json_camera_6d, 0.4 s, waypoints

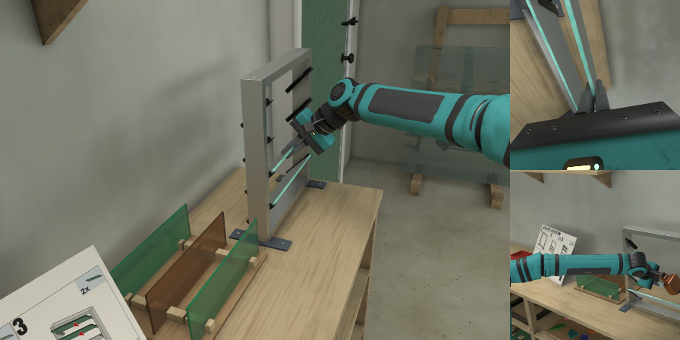R 88 -48 1107, -62 53 59, -68 -74 -5, 5. Camera 638, -4 -89 -45
{"arm": {"position": [0.088, -0.048, 1.107], "rotation": [-0.407, 0.427, -0.808, -0.675, -0.736, -0.049], "gripper": 0.005}}

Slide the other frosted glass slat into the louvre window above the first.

{"arm": {"position": [0.087, -0.048, 1.106], "rotation": [-0.404, 0.424, -0.810, -0.678, -0.734, -0.046], "gripper": 0.019}}
